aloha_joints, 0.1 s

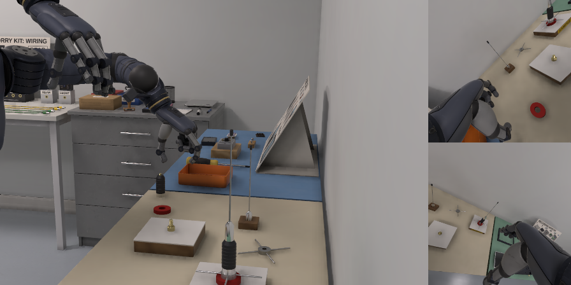R joints 112 28 -77 104 -101 99 -106, 510 -60 348, 0 0 -100, 100 0 0, 96, tips 15 -12 123, 21 106 124, 4 106 125, -13 107 122, -28 104 102. L joints 68 84 -70 129 57 -67 57, 463 342 116, 0 0 -100, -100 -10 0, 41, tips 15 -7 121, 16 -82 116, 6 -44 74, -10 -40 66, -21 -39 60. Torso joints 679. Camera 1081 -709 450, -43 87 -23, 89 45 1
[1.188, 1.460, -1.230, 2.248, 0.990, -1.174, 0.989, 0.43, 0.015, -0.007, 0.121, 0.016, -0.082, 0.116, 0.006, -0.044, 0.074, -0.010, -0.040, 0.066, -0.021, -0.039, 0.060, 1.958, 0.494, -1.348, 1.820, -1.769, 1.720, -1.856, 1.00, 0.015, -0.012, 0.123, 0.021, 0.106, 0.124, 0.004, 0.106, 0.125, -0.013, 0.107, 0.122, -0.028, 0.104, 0.102, 0.679]

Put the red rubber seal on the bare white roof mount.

[1.154, 1.356, -1.334, 2.278, 0.801, -1.198, 1.180, 0.35, 0.015, -0.014, 0.111, 0.015, -0.081, 0.112, 0.006, -0.044, 0.074, -0.010, -0.041, 0.066, -0.021, -0.039, 0.060, 1.956, 0.496, -1.349, 1.824, -1.770, 1.719, -1.853, 1.00, 0.015, -0.012, 0.123, 0.021, 0.106, 0.124, 0.004, 0.106, 0.125, -0.013, 0.107, 0.122, -0.028, 0.104, 0.102, 0.681]
